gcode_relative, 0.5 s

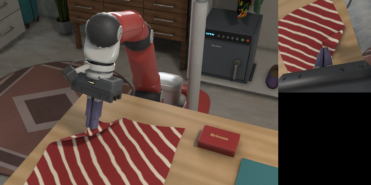R 581 71 945, 37 -4 -93, -11 -99 0, 2. Camera 1106 435 1520, -72 -33 -61, -39 92 -3

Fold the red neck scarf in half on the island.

G91 G1 X-51.7 Y141.2 Z13.4 A-5.0 B-0.7 C22.2 S0.0
